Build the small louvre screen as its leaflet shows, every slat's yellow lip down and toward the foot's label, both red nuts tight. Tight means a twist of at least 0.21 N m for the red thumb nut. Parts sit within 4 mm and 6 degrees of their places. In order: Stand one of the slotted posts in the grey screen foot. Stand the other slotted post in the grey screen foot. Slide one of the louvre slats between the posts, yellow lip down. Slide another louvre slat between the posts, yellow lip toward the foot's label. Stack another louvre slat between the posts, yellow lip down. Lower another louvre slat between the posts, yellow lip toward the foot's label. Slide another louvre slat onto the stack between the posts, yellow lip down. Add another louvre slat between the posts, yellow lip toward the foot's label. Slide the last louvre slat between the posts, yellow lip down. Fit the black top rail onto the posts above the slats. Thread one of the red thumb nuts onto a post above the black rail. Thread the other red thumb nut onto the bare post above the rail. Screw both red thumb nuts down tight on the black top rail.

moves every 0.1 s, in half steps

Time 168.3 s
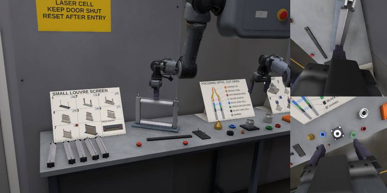C515 R683597649500596528599496513094e677552544 L522615648500600500528500596001e554549570

L502582499
L502580499
L502580499
L502576499
L504566499
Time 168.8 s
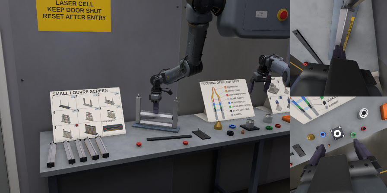C515 R683597649500596528599496513094e677552544 L522636648499600500528500596001e561547577

L504552501
L502536499
L502524499
L502512499
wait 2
L502502499500500500521
hold
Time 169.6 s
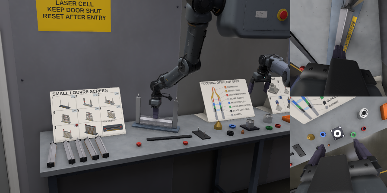C515 R683597649500596528599496513094e677552544 L522644648499600500528500596001e559545580

hold
hold
hold
hold
hold
hold
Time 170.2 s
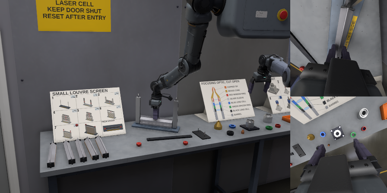C515 R683597649500596528599496513094e677552544 L522644648499600500528500596022e559545580

L498492494
L495478485
L488474460
L478482429497502499500
L468492407497506499500
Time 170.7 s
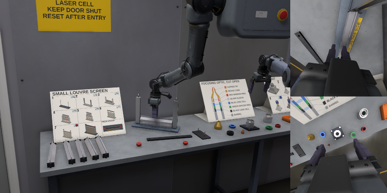C515 R683597649500596528599496513094e677552544 L520639639500600500529500596022e562549571

L461498401497512499500
L459500400496516499500
L458500403496520499500
L456500403496522499500
L454500404494524500500
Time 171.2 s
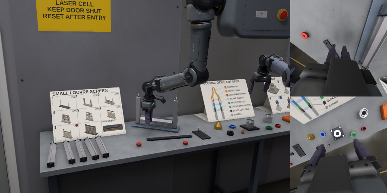C515 R683597649500596528599496513094e677552544 L510639615500600497542502591022e563554551

L454498404496528501500
L454498404496530501500
L454500404496530499500
L453498406497530499500
L454498406500528500500
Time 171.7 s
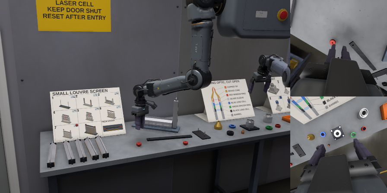C515 R683597649500596528599496513094e677552544 L495638586499600494567506574022e563555537

L456500405500528500500
L456500405500530500500
L456498405500530500500
L458500404501530497500
L459500406501530497500
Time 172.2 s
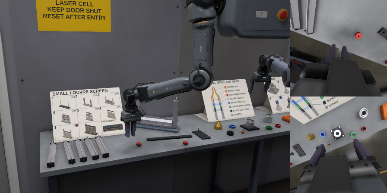C515 R683597648500596528599496513094e677552544 L484638559498600495585504552022e565554531

L462500414503528497500
L466500421503524497500
L475502439501520497500
L484502459501514497500
L492500477
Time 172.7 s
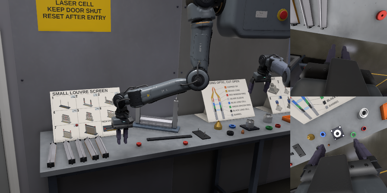C515 R683597648500596528599496513094e677552544 L476638541500600497594501533022e560554531

L497500492500502500500
L500500500
hold
hold
B503502500
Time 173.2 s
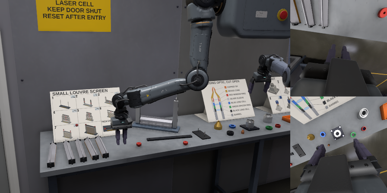C515 R683597649500596528599496513094e677552544 L475638540500600497595501532022e559554530

B512509500
B525518500
B536526500
B542531499
B543532499
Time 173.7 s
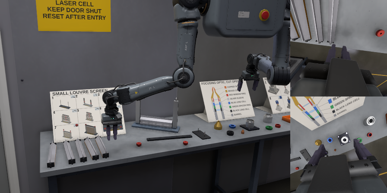C515 R667597663500596528599496513094e664552556 L460638554500600497595501532022e546554543

B540529500
B532523500
B520515500
hold
hold
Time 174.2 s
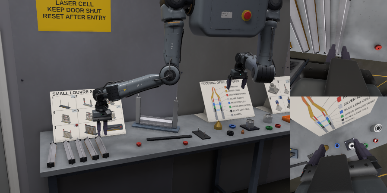C515 R656597673500596528599496513094e651552569 L448638565500600497595501532022e533554555

hold
hold
hold
hold
hold
L500498494501498497500
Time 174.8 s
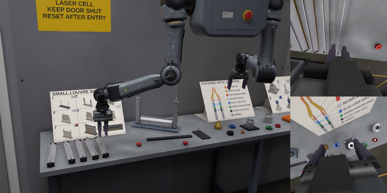C515 R657597672500596528599496513094e651552568 L449638564500600497595501532022e533554554

L502496489503496497500
L502498489502496499500
L504502492503496501500
hold
L500502500501500502500
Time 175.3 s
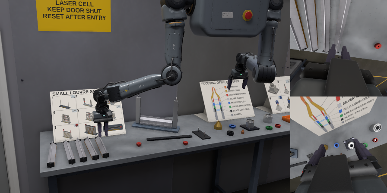C515 R657597672500596528599496513094e651552568 L450638562501600500594499535022e534554556

L498500501501500502500
hold
L500500500
hold
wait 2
L496510508
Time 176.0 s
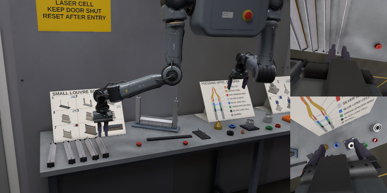C515 R657597672500596528599496513094e651552568 L449638562500600500594500535022e534554556

L492524520
L489534529
L487540534
L488544532
L490542527
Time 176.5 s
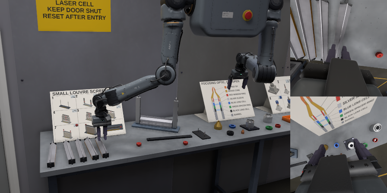C515 R657597672500596528599496513094e651552568 L447646568500600500594500535022e527554556

L495534517
L498522507
L501510502
L500502500
L498500501
hold
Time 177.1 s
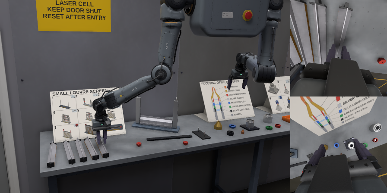C515 R657597672500596528599496513094e651552568 L446653571500600500594500535022e523554557

L500500500500500500478
hold
hold
hold
hold
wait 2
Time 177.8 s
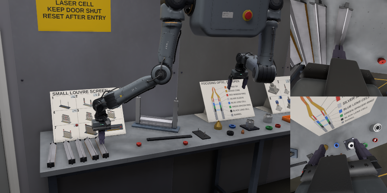C515 R657597672500596528599496513094e651552568 L446653571500600500594500535001e523554557

hold
L500496500
L499480498498500501500
L501460497495502504500
L509432501492510507500
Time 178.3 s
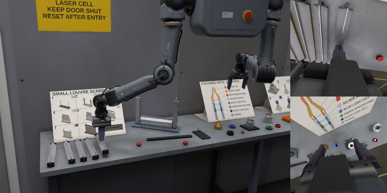C515 R657597672500596528599496513094e651552568 L446647571498600497594503533001e526554555

L521412505488518508500
L534412520487532511500
L547422537487544511500
L560436551487552511500
L566448562488554508500
